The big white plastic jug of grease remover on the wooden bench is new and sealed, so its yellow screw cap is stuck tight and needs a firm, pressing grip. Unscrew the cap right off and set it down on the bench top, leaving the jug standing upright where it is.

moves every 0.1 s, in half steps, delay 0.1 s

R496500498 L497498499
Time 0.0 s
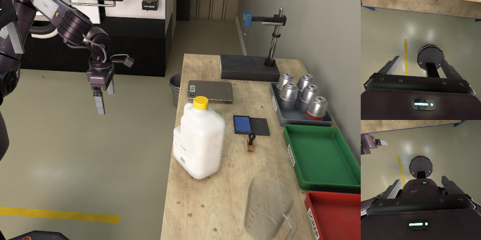C538 R409579396500600500493500400110e363556331 L444645456500600500494500400110e383570502

R496496498 L497496499
R497486499e504488502 L497486499e503488498
R497474499e501474502 L496474498e503474498
R496464498e503464501 L498462497e503464498
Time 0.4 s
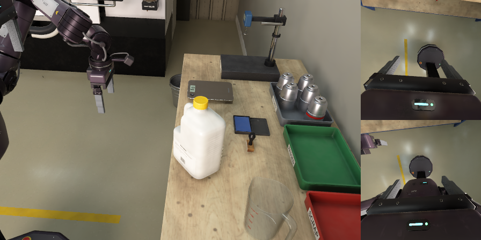C538 R409576396500600500493500400110e363555331 L444643456499600500494500400110e383569502

R496454498e505462501 L496454498e502458496
R496448498e508460502 L497448499e500454493
R496452498e505460501 L499450498e501456495
R499458498e504460502 L499456498e502460496
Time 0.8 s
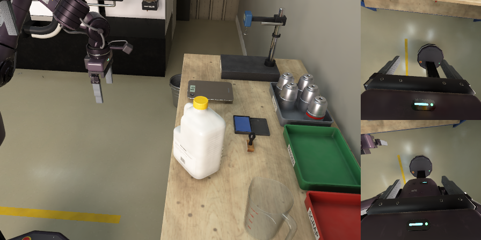C538 R409566396500600500493500400110e364546331 L444632456499600500494500400110e382560501

R499462498e504460502 L497462499e503462498
R497462499e503460501 L497462499e503460498
R496460498e503460501 L496460498e503460498
R496458498e503460501 L496458498e503460498
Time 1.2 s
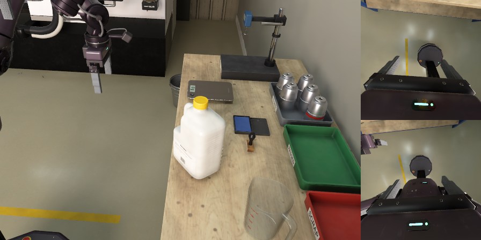C538 R409557396500600500493500400110e364537331 L444624456499600500494500400110e382551501

R496458498e503460501 L497458499e503460498
R496458498e504460502 L499458498e505460497
R496460498e503460501 L499460498e505460497
R497460499e503460501 L496460498e503460498
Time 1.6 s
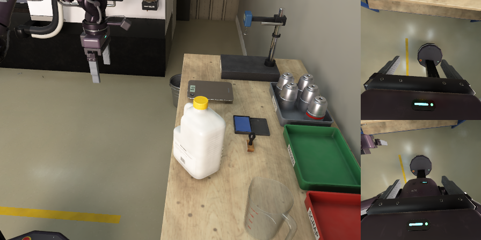C538 R409548396500600500493500400110e364528331 L444615456499600500494500400110e382542501

R497460499e504460502 L496458498e503460498
R496460498e504460502 L497458499e503460498
R496462498e503460501 L497460499e503460498
R496468498e500460500 L496468498e507462500
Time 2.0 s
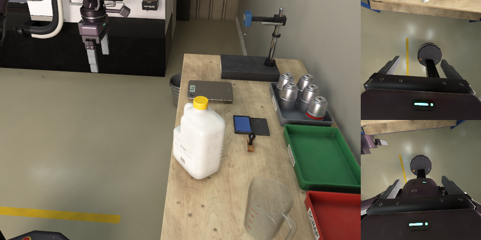C538 R409539396500600500494500400110e364517331 L444605456499600500494500400110e382531501

R496480498e498468501 L496480498e507474500
hold
L497498499
hold
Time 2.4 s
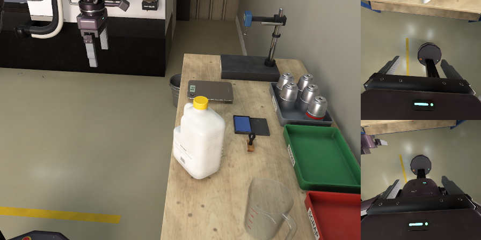C538 R409536396500600500493500400110e363513331 L443603456499600500494500400110e383527502

R498496497
hold
R496498498 L497498502501500497464
L501500518500502488500
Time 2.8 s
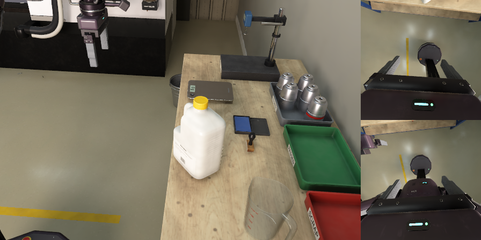C538 R409536396500600500493500400110e363513331 L444602456500600500494500400110e383527502

L507502538499504479500
L511502557497506472500
L513502567496506467500e438534563
L516504570497508464500e431538560
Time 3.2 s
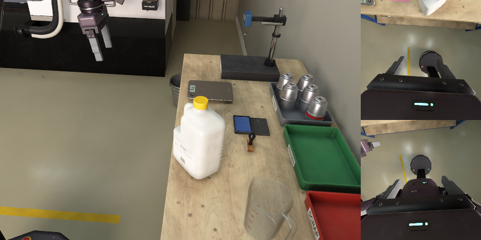C538 R409536395500600500493500400110e363513331 L446603466517599498491500400079e376532511

L517504567497508464500e433550559
L519504563495510465500e442572563
L523504558495510468500e456594562
L523506549495510473500e466590548
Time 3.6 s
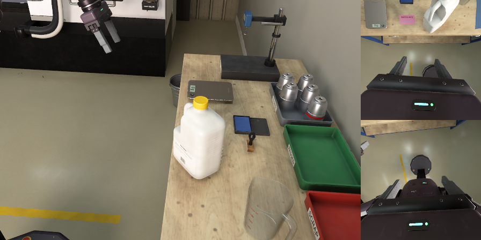C538 R409536396500600500493500400110e363513331 L450605481542591493483500401074e361544525

L520506541497510476500e471578534
L519504535498510478500e468564524
L521504532497512479500e462540511
L523504530495514480500e455516504
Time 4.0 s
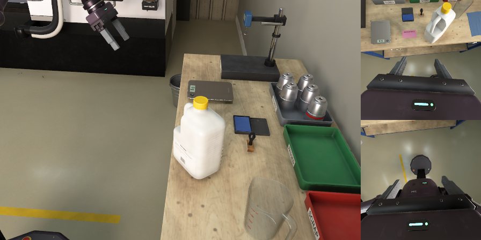C538 R410536396500600500493500400110e363513331 L456607491556581485475500403074e353563534

L530508531494516478500
L540512527491522477500
L549514519492526479500
L557514505491528482500
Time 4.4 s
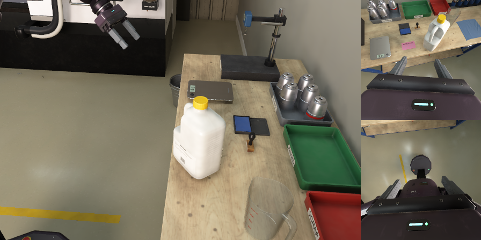C538 R409536396500600500493500400110e363513331 L464609497566570472460500408074e345565534

L563516488493530488500
L567516471495532491500
L568516459497532495500
L565514449499532498500e632616479
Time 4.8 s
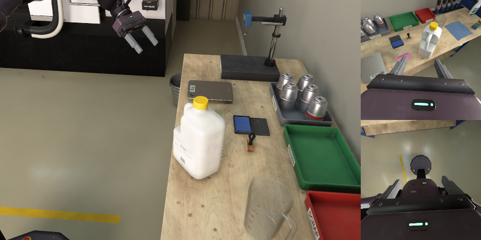C538 R409536396500600500493500400110e363513331 L481613493561562451437500422074e365584536

L561514438500530500500
L565508426504530500500
L563514418507530503500e628514434
L562510413507530503500e615478431
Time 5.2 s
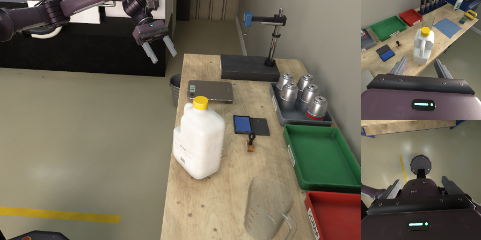C538 R409536396500600500493500400110e363513331 L494616481549563440422500437074e386595529

L562508416507528503500e602454425
L558508418508524505500e597438416
L555506420508522505500e590430401
L546504430508518502500e575436392
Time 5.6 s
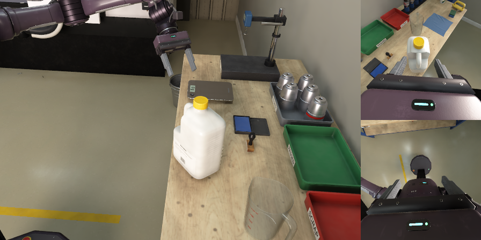C538 R410536396500600500493500400110e363513331 L508619462533567434411499455074e409586513

L538502442507514500500e559444389
L525502457504510500500e543458401
L517498474504506500500e529470420
L504498488e513484452
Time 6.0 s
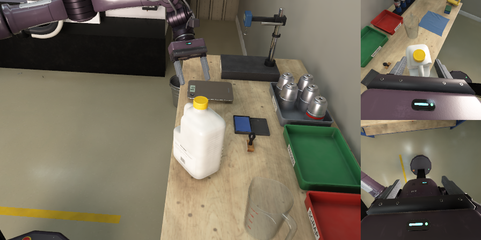C538 R410536395500600500493500400110e363513331 L517620451525570433406500465074e423574492

Le506498482
hold
hold
hold
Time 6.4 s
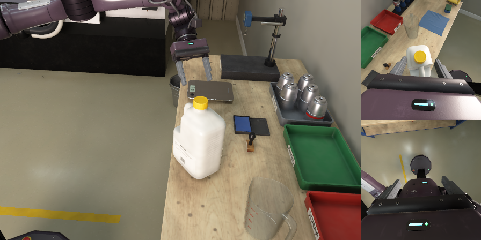C538 R409536396500600500493500400110e363513331 L518619451525571434406500465074e424572487

L501518486500508500500
L507532477499518498500
L507534470499522498500
L504540472500520500500
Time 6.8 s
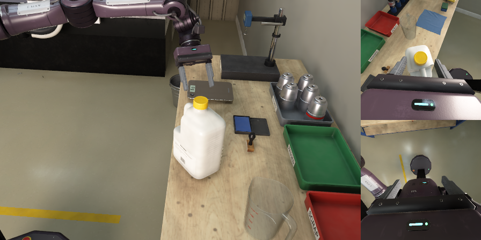C538 R409536396500600500493500400110e363513331 L520624448519570432404501473074e427573479

L500540477500514500500
L496534481500506500489e504526488
L494524487e501516497
L495512491
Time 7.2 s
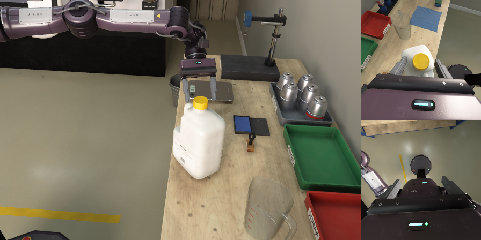C538 R409536396500600500493500400110e363513331 L521632443512571430402500483073e428579473

L494504494
hold
hold
L492498498500500500460
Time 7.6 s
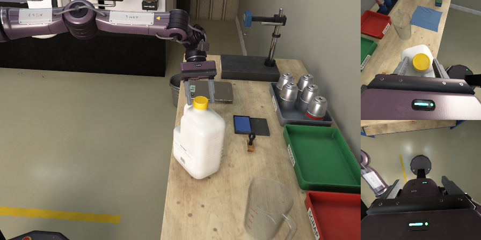C538 R409536396500600500493500400110e363513331 L522634442513571430402500482063e428580473

L492498498500500500460
L493498500500500500460
L495498499499500498490
L495498499501500497490
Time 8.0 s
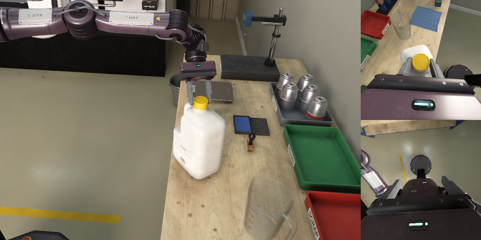C538 R409536396500600500493500400110e363513331 L521634442512570430402500482046e429580473

L495498499502500499490
hold
hold
hold
hold
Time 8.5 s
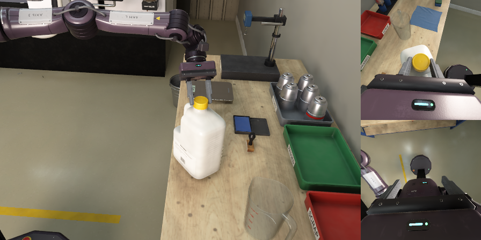C538 R409536396500600500493500400110e363513331 L521634442512571430402500483046e428580473

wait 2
L495506499
L495514499499498498500
L497518499499494498500
L497520499502488499500
L497520499502480499500
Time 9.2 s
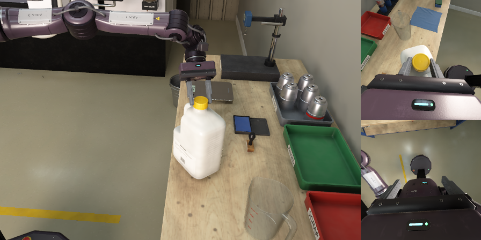C538 R409536395500600500493500400110e363513331 L521634442514570430402500481046e428580474

L497522499501474502500
L496524498504470502500e486516567
L496522498504466502500e478532591
L497522499504462502500e470546586
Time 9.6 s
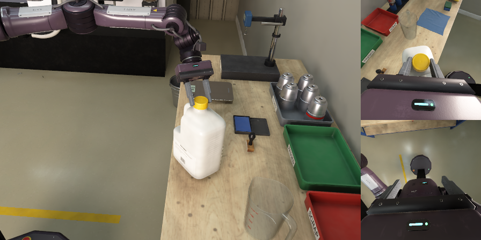C538 R409536396500600500494500400110e363513331 L521634442525570432406500466046e426579483

L498520501503460501500
L498520501501458502500
L497518499501458502500
L497518499501460502500
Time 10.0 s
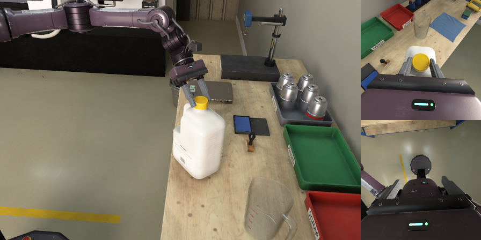C538 R409536396500600500493500400110e363513331 L522634442545569444422500438046e418589502

L497518499501462502500
L497516499501462502500
L497516499501462502500
L497516499499462503500
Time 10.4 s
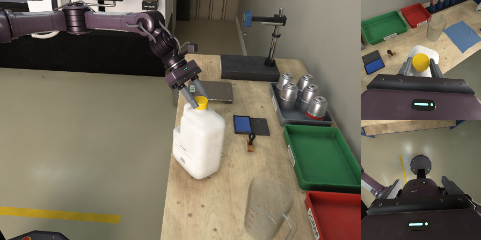C538 R409536396500600500493500400110e363513331 L522634443559569459443500418046e415592506

L497514499499462503500
L497514499499462503500
L497512499499462503500e511500484
L497512499499462503500
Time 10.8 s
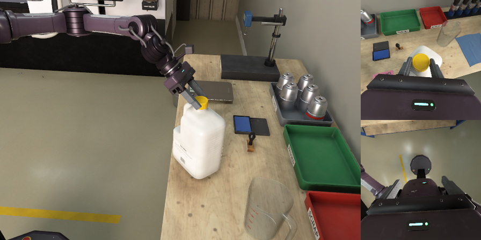C538 R409536396500600500493500400110e363513331 L522634443569569478470501405046e416593504

L496510500498462504500
L496510500497462502500
L496508500497462502500
L496508500497462502500
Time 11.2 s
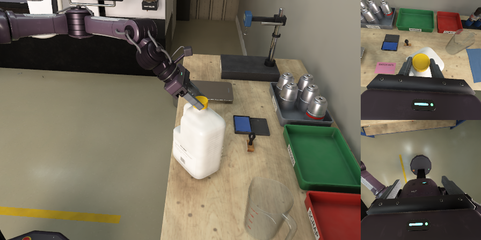C538 R409536395500600500493500400110e363513331 L522634444572570499498501400046e420593497

L496506500497462502500
L496506500497462502500
L496506500496462500500
L496504500496462500500
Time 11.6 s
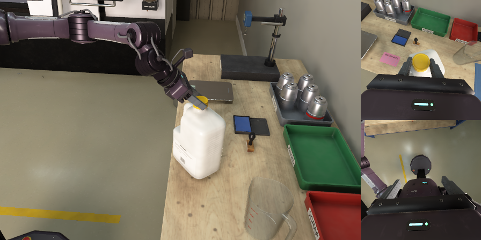C538 R409536395500600500493500400110e363513331 L522634444570570517523501403046e424593489

L496504500496462500500e520490432
Re504500502 L496502500496460500500
L496502500496460500500
L497500499495462499500e505494422
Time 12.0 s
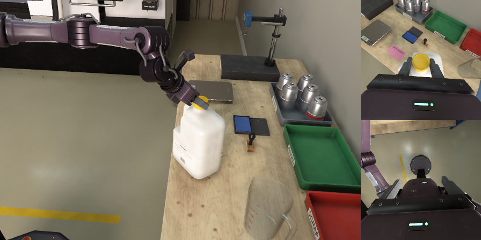C538 R409536395500600500493500400110e363514331 L522634444561570537551501414046e428591474

L497498499495462499500e502500422
L497498499496462498500e496496423
L497496499496462498500
L497496499496462498500e489478432
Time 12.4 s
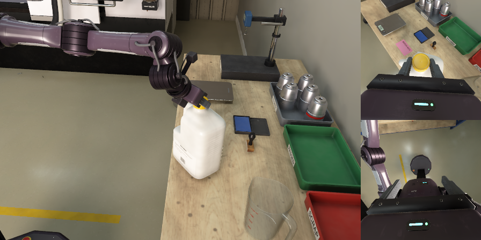C538 R409536395500600500493500400110e363513331 L522634445546570555576501435046e429587451

L496496500496462498500e488486449
L496496500498466497500e492494463
L496496500498472497500e492500475
L495496499496482498500
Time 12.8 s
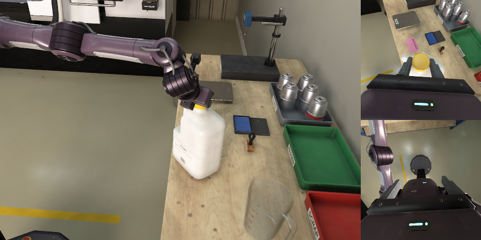C538 R409536395500600500493500400110e363513331 L522634445531570564589501455046e427585443

L495496499498492497500
hold
hold
L495496499498500497515
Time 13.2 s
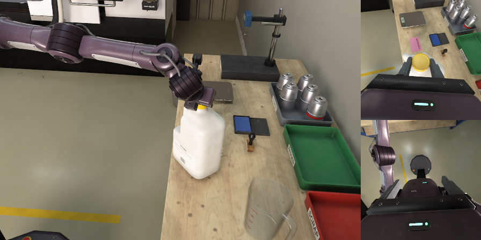C538 R409536395500600500493500400110e363513331 L522634445526570566593501463046e426585441

L495496499498500497513
hold
hold
L495500503499502498515
L495500503499506498500e504512514
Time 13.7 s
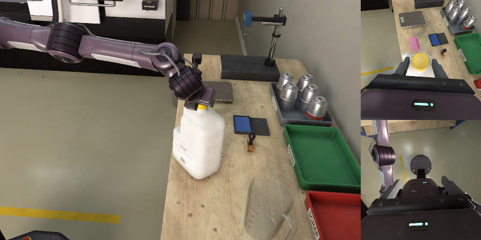C538 R409536395500600500493500400110e363513331 L522633444527570566593499463059e427585441

L495498503500512500500e507520526
L495498503500524500500e509534546
L495496503500536500500
L495494503500548500500
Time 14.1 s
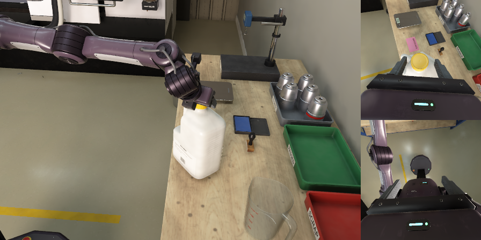C538 R409536395500600500493500400110e363513331 L522633444534570563588499453074e428589447

L498494501498562501500
L498496501500574500500
L496500500501580502500
L493502497501586502500
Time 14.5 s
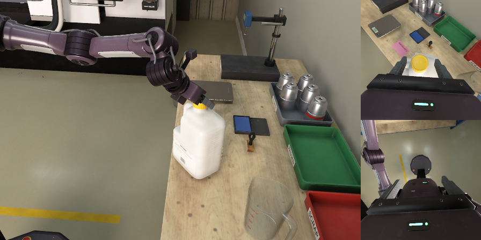C538 R409536395500600500493500400110e363513331 L523632444561570537552499415074e426602476

L496500493501594502500
L498500492501600502500
L498498492500602500500
L498496492499600498500
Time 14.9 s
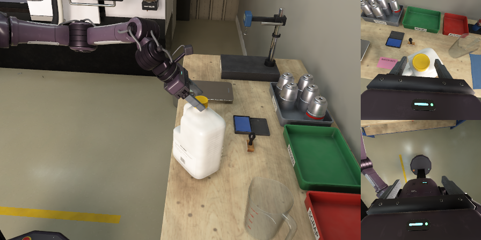C538 R409536396500600500493500400110e363513331 L522633443569571489484500401074e417602500

L499496494499590498500
L499496494499580498500
L498496492500570500500e532444460
L496498493500558500500
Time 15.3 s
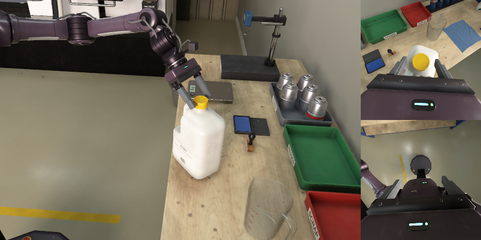C538 R409536396500600500493500400110e363513331 L522633443552571452432500427074e417599500

L496496498499540498500
L492502495500530500500
L491504496501526502500e534442405
L495502496500520500500e527450405
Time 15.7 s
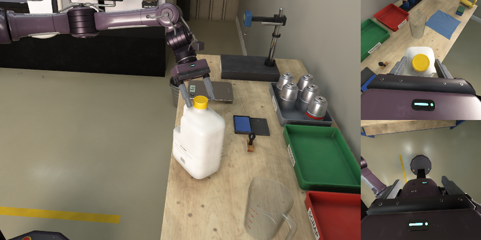C538 R409536396500600500493500400110e363513331 L521634442530570436410499457074e426584483

L498492501501516497500e515470423
L496488500501516497500e507486458
L491494501502516499500e502494492
L488502500500518500500e500502500
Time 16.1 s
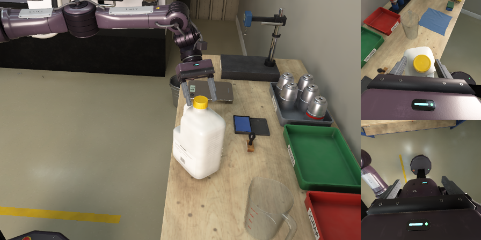C538 R409536395500600500493500400110e363513331 L522632442523570433405501468074e428579474

L488504500500520500489e502512487
L490504499500518500500e506518482
L493502497500514500460e502520485
L493500497500508500460
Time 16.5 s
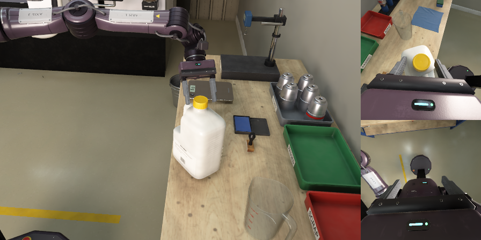C538 R409536396500600500493500400110e363513331 L522633443513571430402501482074e429580473

L491500496500504500460
L490498499500500500460
L493498500499498498460
L496498500500498500490
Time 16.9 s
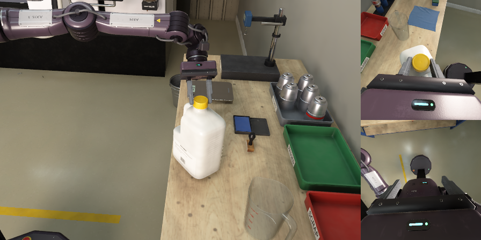C538 R409536396500600500493500400110e363513331 L521633442510571430401500486046e429581472

L496498500500500500490
L496498500499500498490
hold
hold
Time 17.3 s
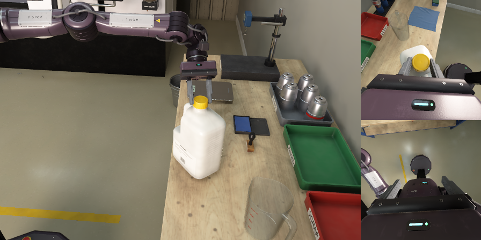C538 R409536396500600500493500400110e363513331 L521633442510571430401500486046e429581471

hold
hold
L497502499500490500500e498494513
L497504499500484500500e495484531
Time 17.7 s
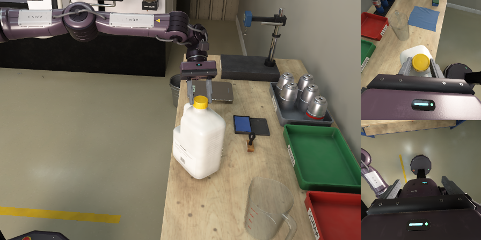C538 R409536396500600500493500400110e363513331 L521633442510571430401500486046e428580473

L498506501500476500500
L497508499500470500500
L497508499500464500500
L497508499500462500500
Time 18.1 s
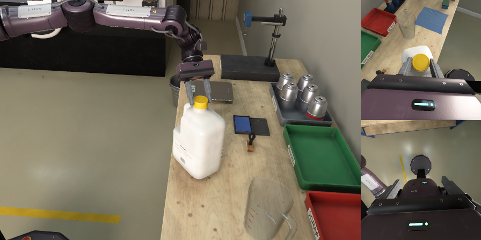C538 R409536396500600500493500400110e363513331 L521633442522570432405500469046e426577483

L497506499500458500500
L498506501500454500500
L498504501500448500500
L498504501500446500500
